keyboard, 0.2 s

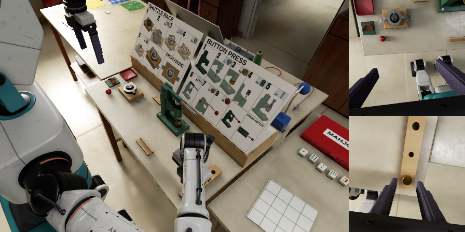R 51 748 330, 0 100 0, 62 0 -78, 44. L -325 490 761, 0 100 0, 67 0 -74, 128. Base. Camera 833, 0 75 66, 100 0 0

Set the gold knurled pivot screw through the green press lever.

R> f6
